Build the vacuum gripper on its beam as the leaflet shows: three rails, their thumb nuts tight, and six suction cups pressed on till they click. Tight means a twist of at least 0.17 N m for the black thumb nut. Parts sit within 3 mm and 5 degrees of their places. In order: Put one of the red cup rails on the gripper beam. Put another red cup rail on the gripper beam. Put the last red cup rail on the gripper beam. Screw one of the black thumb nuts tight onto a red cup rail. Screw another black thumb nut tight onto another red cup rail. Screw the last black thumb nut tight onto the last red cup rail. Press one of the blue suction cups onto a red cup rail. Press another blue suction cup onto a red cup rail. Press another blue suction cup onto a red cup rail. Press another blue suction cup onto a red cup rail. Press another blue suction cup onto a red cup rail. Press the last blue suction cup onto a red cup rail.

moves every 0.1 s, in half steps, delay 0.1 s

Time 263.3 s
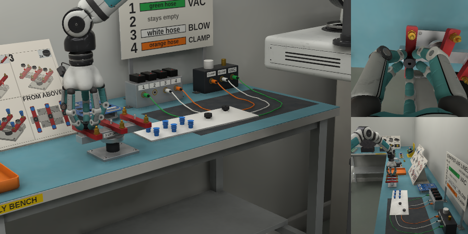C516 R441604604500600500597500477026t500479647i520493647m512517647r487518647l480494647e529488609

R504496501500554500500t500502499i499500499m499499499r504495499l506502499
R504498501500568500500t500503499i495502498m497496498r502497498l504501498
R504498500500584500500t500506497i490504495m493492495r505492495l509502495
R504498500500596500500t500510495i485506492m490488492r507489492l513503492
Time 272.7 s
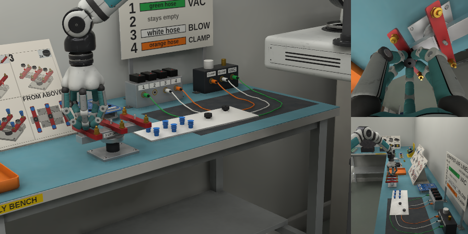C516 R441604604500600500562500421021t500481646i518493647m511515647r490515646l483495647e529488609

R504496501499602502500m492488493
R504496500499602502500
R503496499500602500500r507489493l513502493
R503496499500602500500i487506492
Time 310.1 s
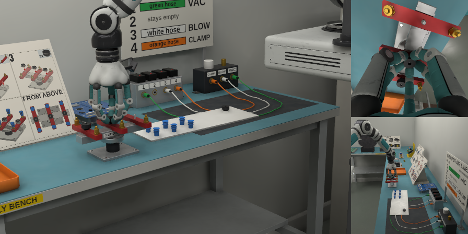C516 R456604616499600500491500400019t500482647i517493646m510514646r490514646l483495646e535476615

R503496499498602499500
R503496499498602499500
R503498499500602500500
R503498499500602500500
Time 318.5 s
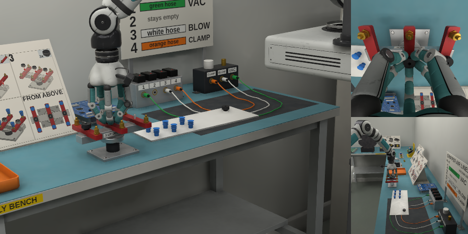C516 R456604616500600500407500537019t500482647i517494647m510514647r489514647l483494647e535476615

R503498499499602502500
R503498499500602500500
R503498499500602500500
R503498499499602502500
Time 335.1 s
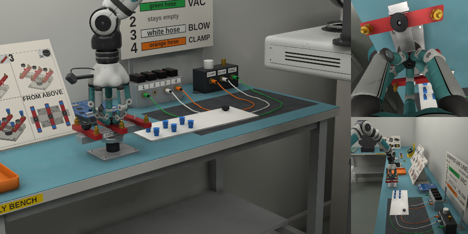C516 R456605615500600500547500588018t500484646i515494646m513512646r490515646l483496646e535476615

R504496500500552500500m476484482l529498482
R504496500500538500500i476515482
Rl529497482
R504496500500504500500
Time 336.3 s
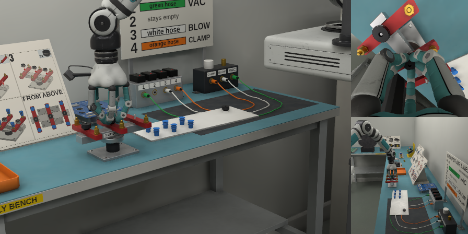C516 R455605615499600500579500561018t500486645i513494646m513512646r491519647l489489644e535476615

Rt501511494i486511490m483484486r512475484l515513490
R511498500t500504498i495504497m493496496r503490496l505506497
Rt500500499i501500500m500501500r499500500l500500499
Rt500500499r499500500l500500499
R508498501t500500499i500501499m499501500r499501500l500500499
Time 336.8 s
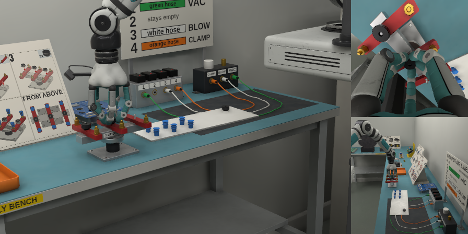C516 R455605615499600500579500561021t500484646i514493646m515512646r492519647l488488645e535476615

R506496500i500502499r499501500l500501500
R506494500t500498499i501501499m499503499r498502500l498500500
R506484502t500494500i506501499m500506499r496502500l494501501
R506474502t500493500i507501499m499507499r496501499l493501501
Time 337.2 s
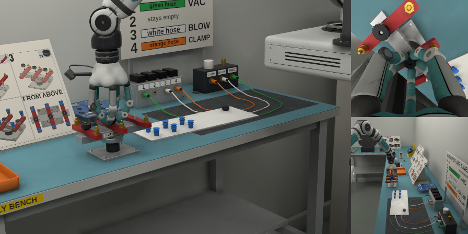C516 R456604615500600500580500560025t500482645i517492647m516514647r491521647l486488645e535476615

R510468508t500495501i507501499m500505500r497499499l493503501
R517466517500496500500t500498501i503500501m500502501r498499500l495503501
R533470538500486500500l497503501
R551476557500474500500
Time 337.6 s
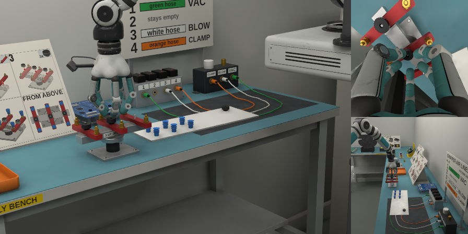C516 R458598617500600500579500562033t500475646i524493646m515520646r487520646l478491646e538472616

R570482577500452500500
R580486589500430500500
R581492592501420498500
R578496589501418498500
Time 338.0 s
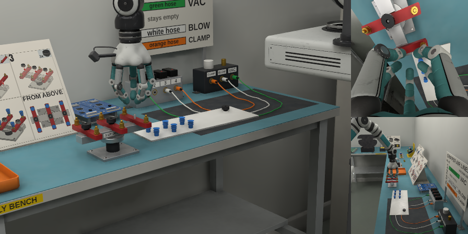C516 R472594633499600500552501585033t500475646i524493647m515520647r486520647l477492647e547462623

R575498585500420500500
R576498583502422501500
R574500583503422499500
R574504583503422499500
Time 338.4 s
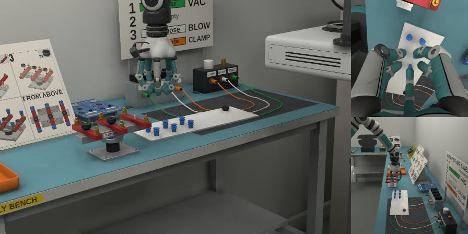C516 R488594653499600499493500600033t500475646i524493647m515520647r486520647l477492647e555456632

R574506583500422500500
R572508582500424500500
R571508579503424499500
R570512577503424499500
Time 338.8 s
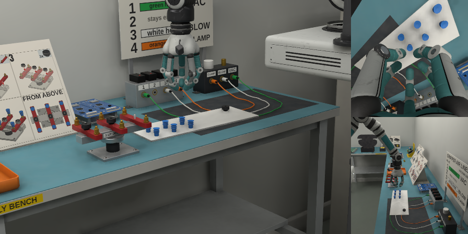C516 R504596671499600499439500579033t500475646i524493647m515520647r486520647l477492647e562454640

R569514579503426499500
R571518579501426498500
R571520579500424500500
R571524579502426501500
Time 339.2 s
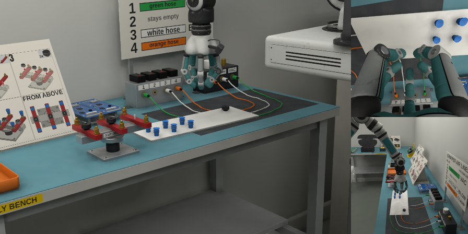C516 R520599689500600499406500533033t500475646i524493647m515520647r486520647l477492647e567455650

R568532576503440499500
R559536566503458499500
R544532548500476500500
R528524529
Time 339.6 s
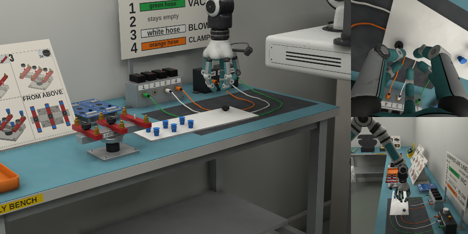C516 R534607705500600500401500488033t500475646i524493647m515520647r486520647l477492647e571460661

R515512512503498499500
hold
hold
hold
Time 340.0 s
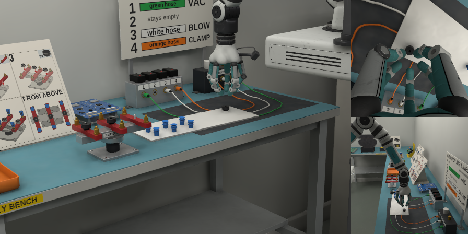C516 R538610709500600500401500484033t500475646i524493647m515520647r486520647l477492647e571462664

hold
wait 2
R501500498
hold
hold
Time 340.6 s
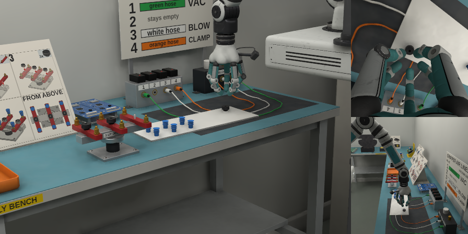C516 R537610709500600500401500484033t500475646i524493647m515520647r486520647l477492647e571462664

R502500501
R502516501
R502534501499500502500
R502546501
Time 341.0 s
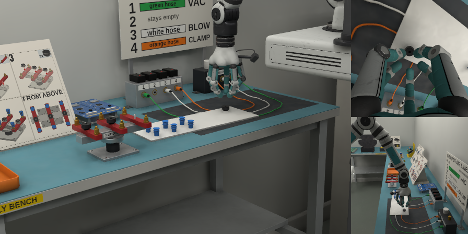C516 R537613709500600500401500484033t500475646i524493647m515520647r486520647l477492647e571463665

R502546501
R503538499
R503526499
R503512499
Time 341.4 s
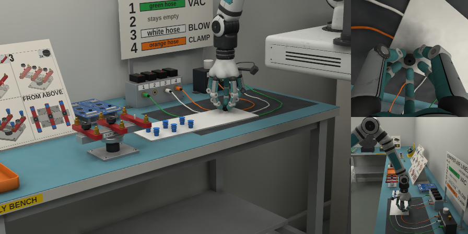C516 R537622709500600500401499484033t500475646i524493647m515520647r486520647l477492647e567470670

hold
hold
Rt500501500i498500500m498498500r501498500l502501500
Rt500504500i495501500m497496500r503495500l505502500
Rt500504500m497496500
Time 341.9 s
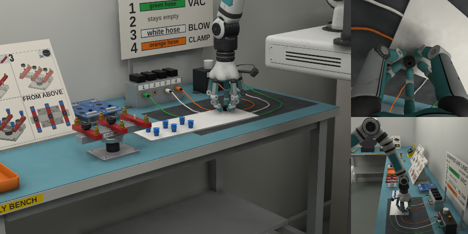C516 R537623709499600500401499484031t500476646i523493647m514519647r486520647l478493647e567471671

Rt500504501i495502500m496495500r503495500l505502500
Rt500504501i495502500m496495500r503495500l505502500
Rt500505500i499500500m496495500r503495500l505502500
Rt500502499i497501499m498497499r502497499l503501499
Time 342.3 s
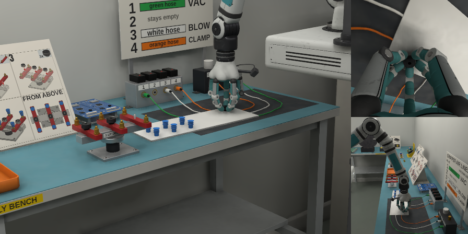C516 R537623709499600500401499484022t500480647i519494647m511515648r489515648l482494647e567471671

Rt500507496i489503494m493491494r506491494l510503494
Rt500513492i481506489m489485488r511485488l518506488
Rt500514492i481506488m488484487r511484488l519507488
Rl518507489
Rt500513493m489485489
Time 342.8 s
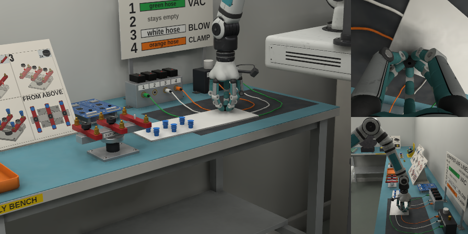C516 R537623709499600500401499484018t500482647i518495647m510514647r491514647l484494647e567471671

hold
Rm489484489l518507489
hold
R503496499t500514492i480505489m488484488r511483488l519508488
R503484499m488483488
R501468498t500515492i479505488m487483487r511483487l520508487
R500446496500498500500r511482487
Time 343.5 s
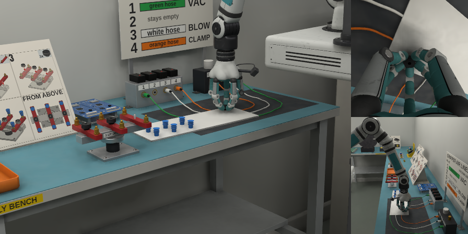C516 R537622709499600500401499484018t500482647i518495647m510513647r491514647l484494647e567470670

R493428489500492500500
R478422468500472500500
R459424444500450500500
R444436426498428499500
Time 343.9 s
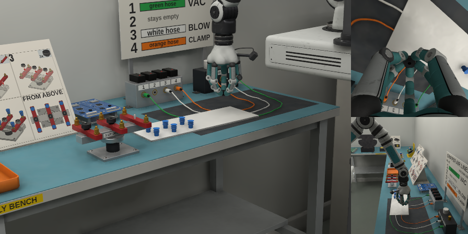C516 R535608706499600500404499474018t500482647i517495647m510513646r491513646l484494647e571460662

R435450416498412499500
R431464410500408500500
R429470410500406500500
R430476408500406500500
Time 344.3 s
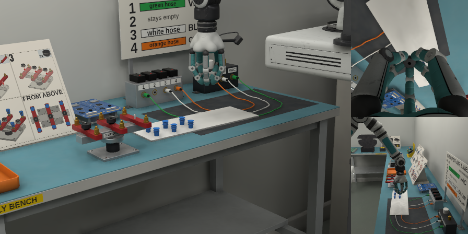C516 R520597688500600500437500422018t500482647i517495647m510513646r491513646l484494647e568453648

R428482407499406502500
R428488407497406501500
R430490408497408501500
R430494406497408501500
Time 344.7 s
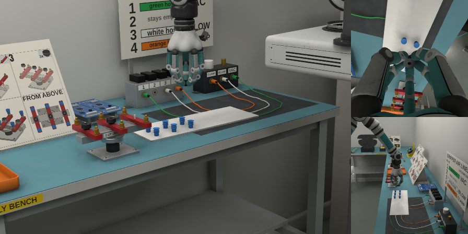C516 R503593667500600500506500400018t500482647i517495647m510513646r491513646l484494647e563453637

R428496405499406502500
R426500407499406502500
R430504408498410499500
R432510413498426499500
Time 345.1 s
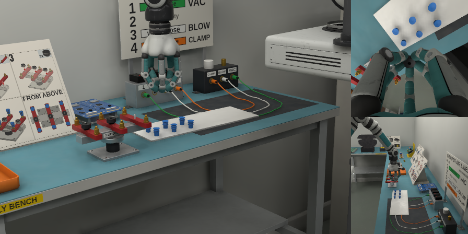C516 R486592646500600500571500429018t500482647i517495647m510513646r491513646l484494647e555456628

R440512420499444502500
R456512441499468504500
R473510462499488502500t500515491i479505487r510482488
R489506483
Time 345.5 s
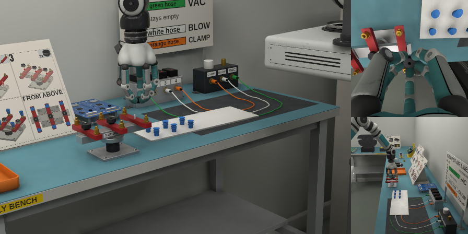C516 R474595630501600500594500465018t500482647i517495647m510513646r491513646l484494647e547462621

R498500495
hold
hold
hold
hold
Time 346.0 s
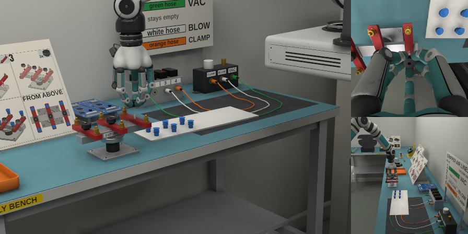C516 R471596627500600500594500467018t500482646i517495646m510513646r491513646l484494647e545464620

hold
R504496501
hold
R504498500
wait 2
R503510499
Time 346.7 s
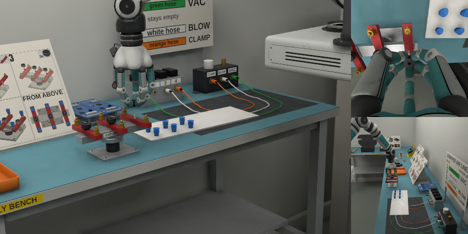C516 R471596627500600500594500467018t500482646i517495646m510513646r491513646l484494647e545463620

R503520499
R503522499
R502516501
R502512501i479504487l521508486
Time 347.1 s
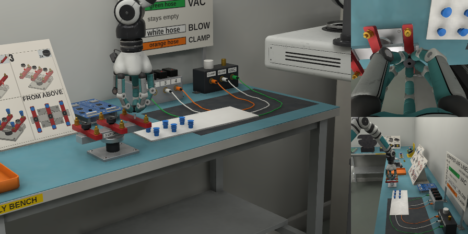C516 R471601627500600500594500467018t500482646i517495646m510513646r491513647l484494647e543465620

R503510499
R504510500
R504508500
R504504501
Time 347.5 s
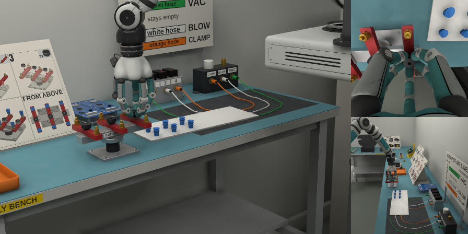C516 R471603627500600500594500467018t500482646i517494646m510513646r491513646l484494647e542467620

hold
hold
R503500499498514499500t500514492i481503489m489485489r508483489l519508488
R503500499498532499500t500513493i482503490m490486490r507484490l517508489
R503500499500552500500t500512494i483503491m490487491r507485491l516507490
